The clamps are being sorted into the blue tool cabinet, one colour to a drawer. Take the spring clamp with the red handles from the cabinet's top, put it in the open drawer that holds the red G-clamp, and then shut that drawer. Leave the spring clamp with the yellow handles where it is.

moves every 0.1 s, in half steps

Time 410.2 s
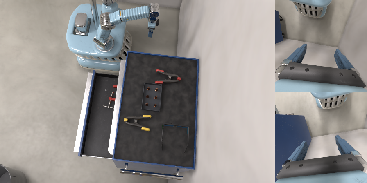C571 R539912513501600500511500599094e463880509 L550915614500600500511500599094e481882643

R497498500 L497498500
R498492499 L497492500
R500478500e502482501 L500478500e501482498
R499462502e502464501 L500462500e501464498
R497448500e502454501 L497448500e503454500
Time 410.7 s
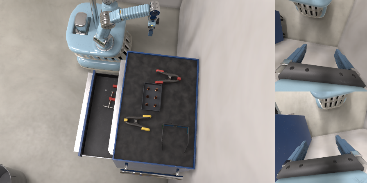C571 R539907513500600500511500599094e463876509 L550909614500600500511500599094e481879643

R497444500e504456505 L497444500e504456498
R497448500e504456505 L500446500e504458498
R499454502e502458501 L498452499e501458498
R500456500e500458500 L497458500e500458500
R498464499e497458498 L498466499e498458503
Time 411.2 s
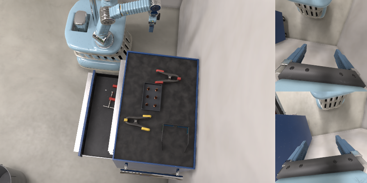C571 R539894513500600500511500599094e464865509 L550897614500600500511500599094e481867643

Re495470496 Le498470503
hold
L497496500
hold
hold
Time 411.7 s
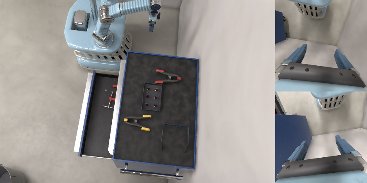C571 R538893513500600500511500599094e463861509 L550896614500600500511500599094e481864643

R498478486499502492466
R500456470498504486500
R498432452497506478500
R499418440496508472500
R498408432495508466500
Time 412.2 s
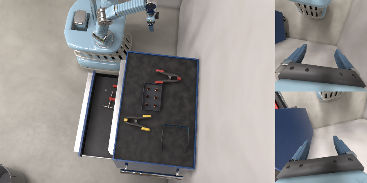C571 R539879502518598498516499599073e460862505 L550896614500600500511500599094e481864643

R499406427493508465500
R498412422492510467500
R497422416494510468500
R496434408493510470500
R495444399491510471500
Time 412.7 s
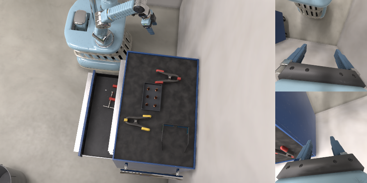C571 R538860483542590491523499597060e457862500 L550896614500600500511500599094e481864643

R494458396492510474500
R492472392493508475500
R492484390492508477500
R491492391493508480500
R491498391493508482500
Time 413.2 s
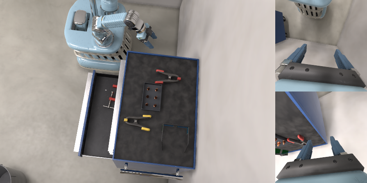C571 R536854452560578481531500595060e453865492 L550896614500600500511500599094e481864643

R491502394493508482500
R491504394493508482500 L499498502
R491504397495508484500
R492502412495506486500
R496500438496506489500
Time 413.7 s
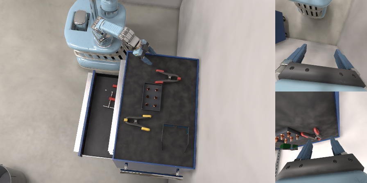C571 R534856427568568474536499593060e454865490 L550896614500600500511500599094e481864643

R498498466495504494500
R498496489
hold
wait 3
R498496503
R498494506
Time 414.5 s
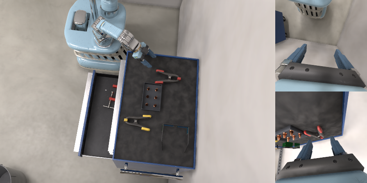C571 R534856424569567472538500593060e455865490 L550896614500600500511500599094e481864643

hold
hold
hold
R507504498
R519514494
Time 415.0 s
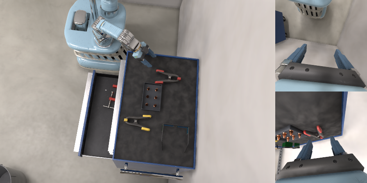C571 R534856424569567472538500593060e455865491 L550896614500600500511500599094e481864643

R533526489502500501500
R541530485
R545534483
R541534485
R532532487
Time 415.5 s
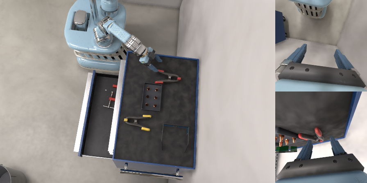C571 R545865420569567472538500593060e464866492 L550896614500600500511500599094e481864643

R527530490
R519530494
R512528497
R507520498
R506514499
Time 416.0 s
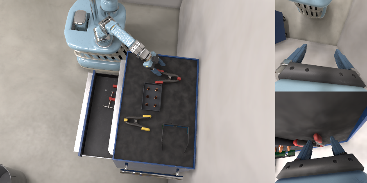C571 R551873418569567472538500593060e465866492 L550896614500600500511500599094e481864643

R502506501501498498500
hold
R497496500500500500500
R499496502500500500460
R499496502500500500460
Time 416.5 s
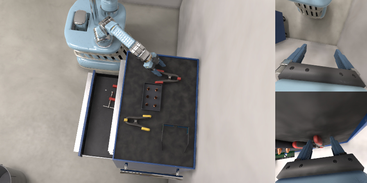C571 R551875418569567473537499593052e465867492 L550896614500600500511500599094e481864643

R499496502500500500460
R499496502500500500463
hold
hold
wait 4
R496496502
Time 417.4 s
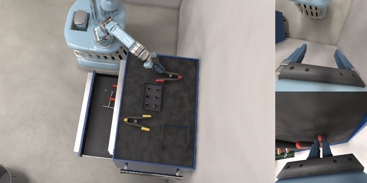C571 R551875418569567473537499593014e466867492 L550896614500600500511500599094e481864643

hold
hold
hold
R499484502497502500500
R499472502
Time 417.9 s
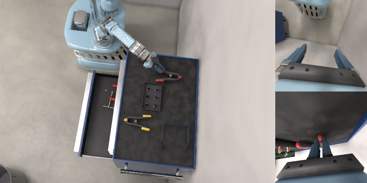C571 R551873418569567472538500593014e466867492 L550896614500600500511500599094e481864643

R493458502
R486450502
R468448503
R455454507
R454462508
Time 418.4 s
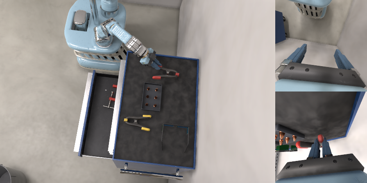C571 R545863418569567472538500593014e468868490 L550896614500600500511500599094e481864643

R465472507
R479484505
hold
hold
hold
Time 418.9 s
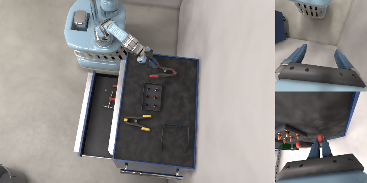C571 R541860419569567472538500593014e465867490 L550896614500600500511500599094e481864643

R476494495498508499500
R454494488498518499500
R433494483500524500500
R428500479500526500500
R422500477500528500500e403514463
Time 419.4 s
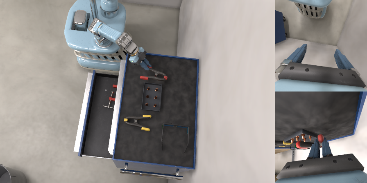C571 R527860415563567460554500584014e449866488 L550896614500600500511500599094e481863643

R407496474498534499500e413516476
R395494475498538499500e424512491
R390494474500540500500e433512500
R390496471499540502500
R388502470499540502500
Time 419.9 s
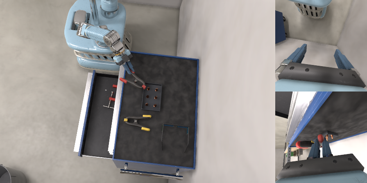C571 R500860407546566441579500561014e429870485 L550896614500600500511500599094e481864643

R389508468500540500500
R389518465500540500500
R394530462502538501500
R398544457502536501500e456512512
R409558455500532500500
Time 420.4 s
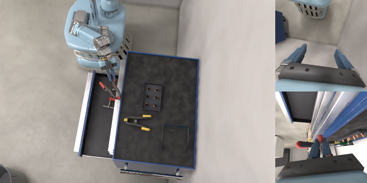C571 R473868397524567430595499531014e417872489 L550896614500600500511500599094e481863643

R420570454499526502500
R436580453499522502500
R450590453500516500500
R464596454500510500500e478516493
R476598455
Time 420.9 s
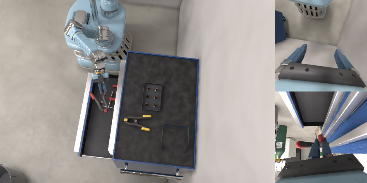C571 R460892384512567427599500517014e409875490 L550896614500600500511500599094e481863643

R485600457
R491600458498500499500
R492600460e504510478
R492602460e507510473
R494600461e513510469
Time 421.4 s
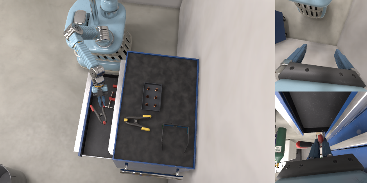C571 R457920373512567427599500516014e409878485 L550896614500600500511500599094e481864643

R494598464e519508467
R496598465e523510462
R497596468e524514461
R500594470e522520457
R502594474e510532453
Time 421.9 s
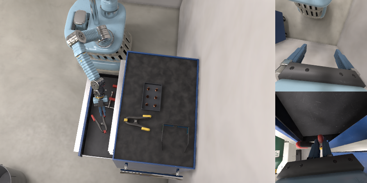C571 R457947363513567427599499516014e414882475 L550896614500600500511500599094e481864643

R502594477e504540451
R502594477e500546450
R504580481e496546455
R503560490
R500538497
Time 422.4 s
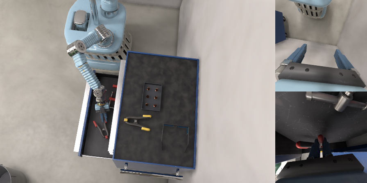C571 R458969359513567427599499517014e413893464 L550896614500600500511500599094e481863643

R499522502
R500512500
hold
hold
R499494502
hold
